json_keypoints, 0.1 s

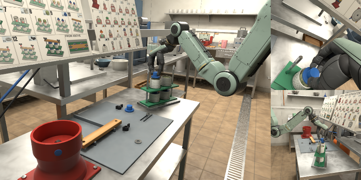R 512 -358 198, 0 0 -100, 74 -67 0, 22, tips 20 34 149, 31 75 150, 8 75 150, -14 51 68. Base. Camera 424 715 442, 17 -93 -31, -98 -19 4
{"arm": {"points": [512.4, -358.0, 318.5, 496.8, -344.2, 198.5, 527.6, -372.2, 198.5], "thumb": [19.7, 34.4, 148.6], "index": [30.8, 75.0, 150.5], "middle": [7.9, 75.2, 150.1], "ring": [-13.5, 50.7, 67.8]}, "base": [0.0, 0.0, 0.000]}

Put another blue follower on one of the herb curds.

{"arm": {"points": [511.6, -358.3, 317.3, 502.0, -348.1, 197.4, 521.9, -366.2, 197.3], "thumb": [20.7, 44.2, 146.4], "index": [30.0, 70.1, 148.8], "middle": [7.8, 70.8, 148.6], "ring": [-13.5, 50.8, 67.7]}}
